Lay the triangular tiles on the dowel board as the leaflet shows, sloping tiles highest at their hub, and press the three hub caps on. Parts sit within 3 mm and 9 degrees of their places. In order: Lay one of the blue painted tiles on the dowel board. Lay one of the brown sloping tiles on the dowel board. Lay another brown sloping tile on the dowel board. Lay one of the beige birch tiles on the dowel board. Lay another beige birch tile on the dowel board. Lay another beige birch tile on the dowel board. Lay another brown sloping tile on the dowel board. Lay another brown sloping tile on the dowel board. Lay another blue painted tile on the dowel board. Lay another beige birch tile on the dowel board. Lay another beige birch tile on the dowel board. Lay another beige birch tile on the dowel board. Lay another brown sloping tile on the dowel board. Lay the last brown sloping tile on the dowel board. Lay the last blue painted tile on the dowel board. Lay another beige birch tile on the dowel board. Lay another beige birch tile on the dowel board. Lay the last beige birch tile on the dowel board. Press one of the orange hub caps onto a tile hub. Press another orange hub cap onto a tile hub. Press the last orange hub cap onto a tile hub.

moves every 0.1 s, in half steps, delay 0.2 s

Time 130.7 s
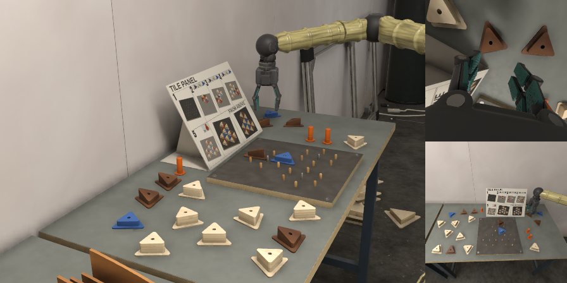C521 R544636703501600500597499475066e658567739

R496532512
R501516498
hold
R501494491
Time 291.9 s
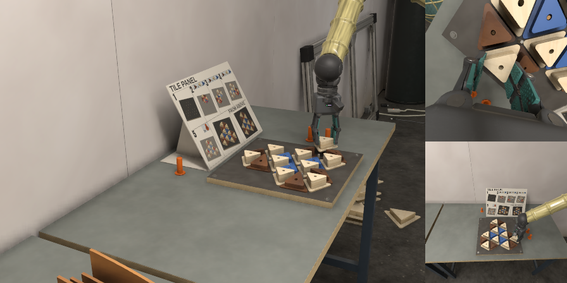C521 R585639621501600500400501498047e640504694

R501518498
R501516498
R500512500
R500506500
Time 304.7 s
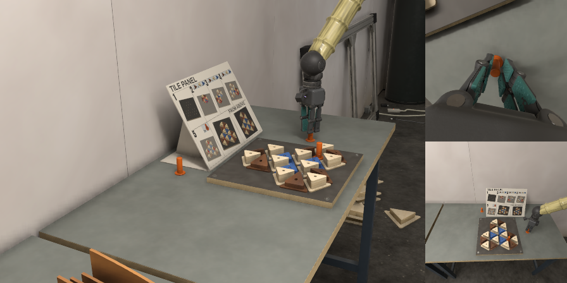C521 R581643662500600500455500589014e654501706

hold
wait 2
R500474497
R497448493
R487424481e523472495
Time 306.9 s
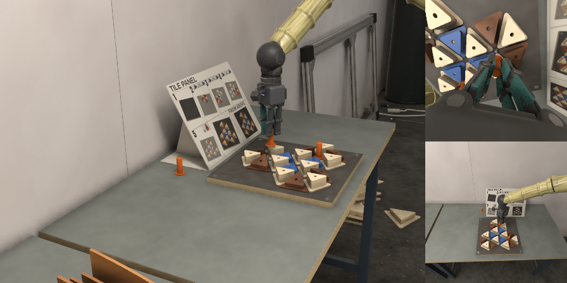C521 R537628605501600500454501589014e619505661

R502506501e497504500
hold
hold
R500502500
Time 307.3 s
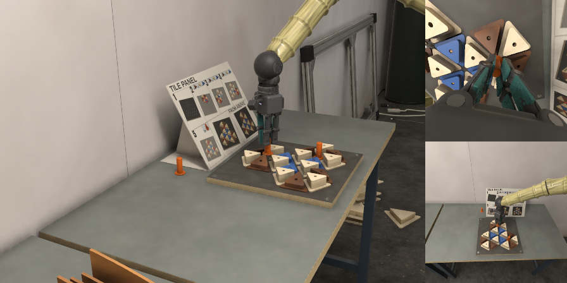C521 R536631604500600499454501589014e618506660

R500506500
R500512500
R500516500
R503520500
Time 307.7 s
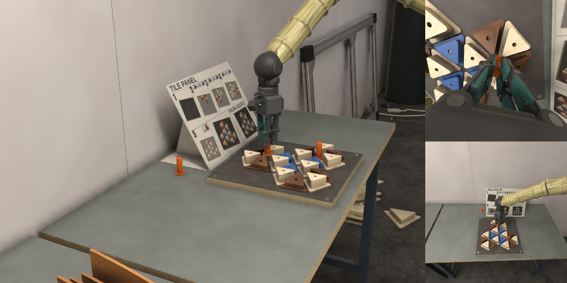C521 R536633604500600499454501589014e618507660

R501524498
R500524500
R500520500
R501518498
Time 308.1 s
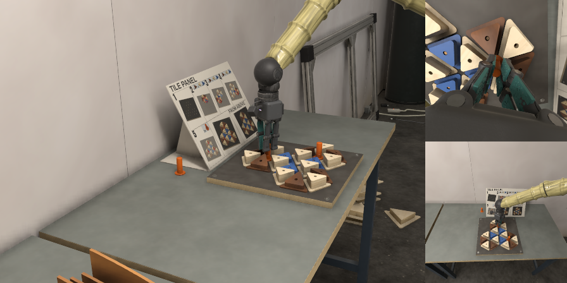C521 R536637605500600500454500589014e617509659

hold
hold
R500506500
R500496500
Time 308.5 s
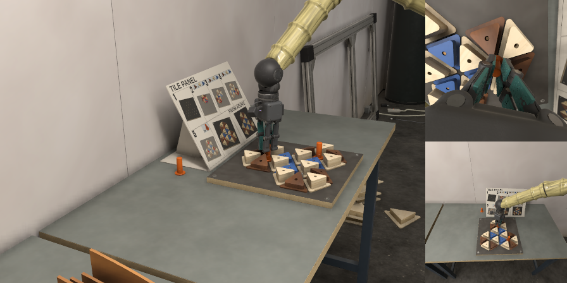C521 R536637605500600500455500589014e616509659

R501494498
Re499502504
hold
hold
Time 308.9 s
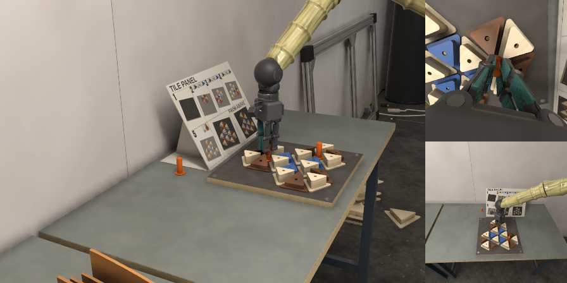C521 R536637605500600500454500589014e617509659

R501494498500500500516
hold
hold
hold
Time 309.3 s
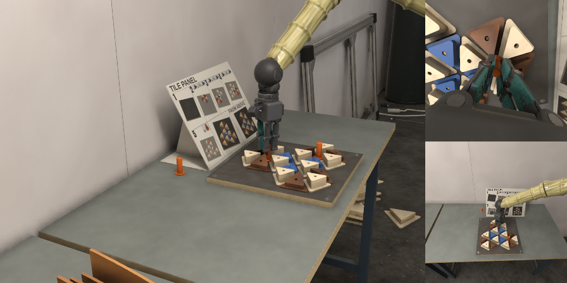C521 R536636604500600500454500589030e617508659

hold
hold
hold
R495478497500502500500
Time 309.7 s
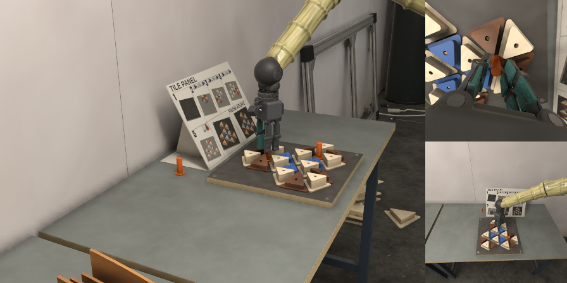C521 R536636604500600500454500589030e617508659

R486460492500508500510
R463466479500520500500
R440484467501532498500e474520450
R426496459501536498500e467532440
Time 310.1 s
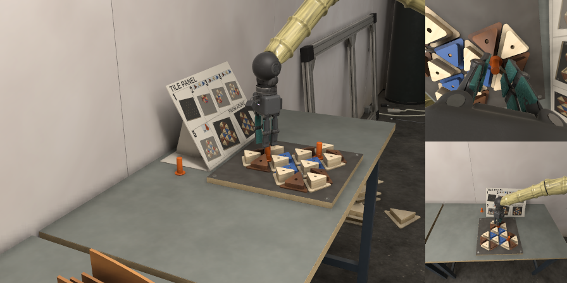C521 R532630602500600499461501592040e617507657

R425500461500538500500e466534437
R426498462502538501500e468538438
R427498461502538501500
R426502459500536503500
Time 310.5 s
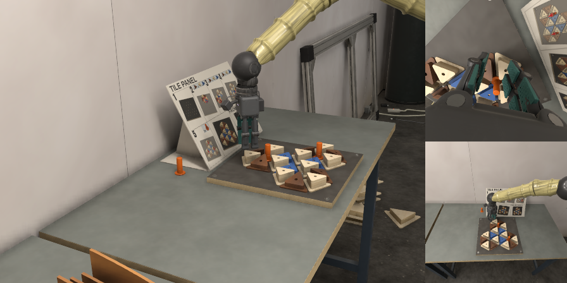C521 R514629593501600500493500600040e609515643

R425504461500536503500
R426504462502538501500
R429506462502538501500
R434510465500534503500
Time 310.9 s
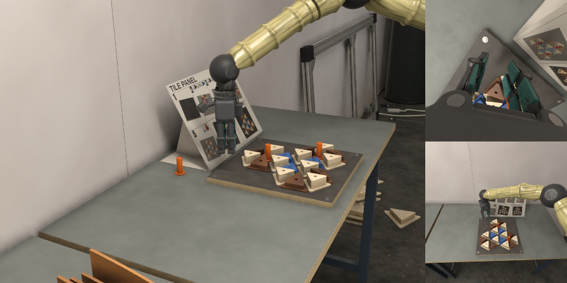C521 R500630585501600500518500598040e602527627

R442516471500528503500
R458520480500518503500
R475522487500510503500
R487514494
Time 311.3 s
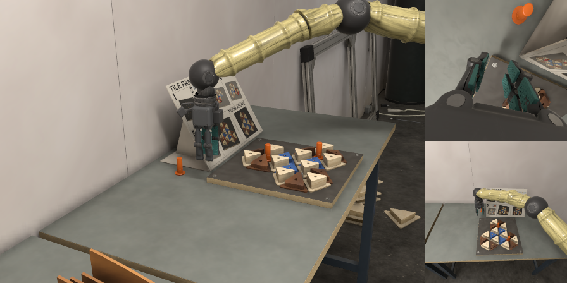C521 R487633579501600500538500593040e598544614

R497504498500500500500
hold
R500500500
hold
